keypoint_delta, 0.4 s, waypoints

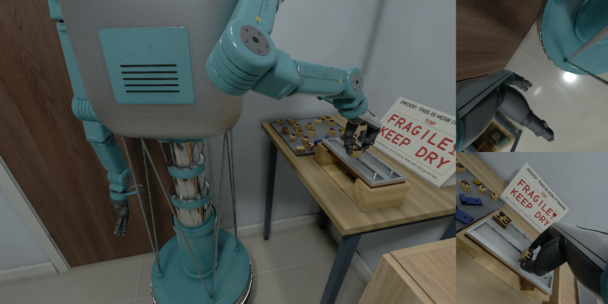R 354 353 574, -1 100 0, 98 1 18, 13, tips 16 27 124, 16 64 125, 7 45 62. L -435 726 611, -4 57 -82, 25 -79 -56, 96, tips 15 12 123, 21 -106 124, 4 -106 125. Base. Camera 1268, -1 52 85, 100 3 0

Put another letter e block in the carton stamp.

R499502500513501502487501498t501513496i502487496m500500500 L500500500t500500500 B500500500
